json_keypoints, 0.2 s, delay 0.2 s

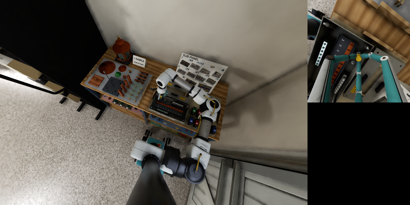R 510 106 86, 4 0 -100, 100 -4 4, 14, tips 0 -13 198, 10 7 198, -12 7 198. Base. Camera 91 17 988, 35 13 -93, 36 -93 0
{"arm": {"points": [505.5, 106.2, 206.1, 493.0, 107.1, 85.6, 526.5, 105.9, 86.8], "thumb": [0.0, -13.3, 197.7], "index": [10.4, 6.8, 198.5], "middle": [-11.8, 7.1, 198.4]}, "base": [0.0, 0.0, 0.000]}

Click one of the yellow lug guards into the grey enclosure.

{"arm": {"points": [506.4, 106.0, 190.3, 492.5, 106.8, 69.6, 529.6, 105.4, 71.1], "thumb": [0.0, 6.3, 190.0], "index": [-17.4, -9.2, 184.5], "middle": [16.2, -11.9, 183.4]}, "base": [0.0, 0.1, 0.000]}
